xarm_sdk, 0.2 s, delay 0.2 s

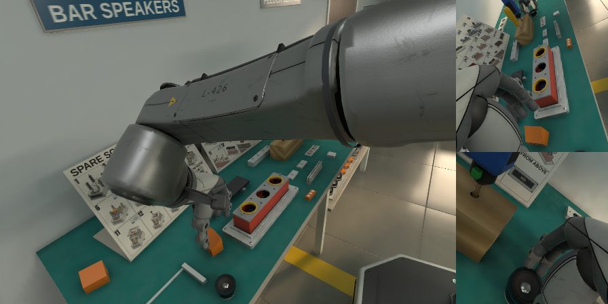R 566 -357 45, 2 0 -100, 99 -16 2, 44, tips 14 20 134, 26 80 136, 7 80 135, -11 46 60. L 567 485 218, 0 0 -100, -21 98 0, 66, tips 12 -10 134, 26 -92 135, 7 -92 135, -11 -44 71. Base. Camera 347 744 565, 48 -73 -49, -86 -49 -11
right.set_servo_cartesian([565.8, -356.9, 45.1, 178.9, -0.5, 80.6])
right.set_gripper_position(358)
right.move_thumb(13.6, 20.3, 134.0)
right.move_index(26.0, 80.4, 135.6)
right.move_middle(7.0, 79.9, 135.0)
right.move_ring(-10.7, 45.5, 60.3)
left.set_servo_cartesian([566.5, 485.0, 218.1, -179.9, -0.2, -168.2])
left.set_gripper_position(543)
left.move_thumb(11.9, -9.7, 133.6)
left.move_index(25.7, -92.0, 135.1)
left.move_middle(6.7, -92.3, 135.4)
left.move_ring(-10.6, -43.7, 71.3)
base.move(0.0, 0.0, 0.0)

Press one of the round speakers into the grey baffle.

right.set_servo_cartesian([532.1, -344.0, 97.5, 178.9, -0.4, 80.6])
right.set_gripper_position(234)
right.move_thumb(14.3, 28.8, 132.7)
right.move_index(25.5, 75.6, 134.3)
right.move_middle(6.9, 76.0, 134.0)
right.move_ring(-10.7, 45.7, 60.0)
left.set_servo_cartesian([566.2, 485.1, 218.3, -179.8, -0.2, -168.2])
left.set_gripper_position(544)
left.move_thumb(12.2, -9.8, 133.6)
left.move_index(25.7, -91.6, 135.1)
left.move_middle(6.6, -92.5, 135.4)
left.move_ring(-10.5, -43.7, 71.4)
base.move(0.0, -0.1, 0.0)
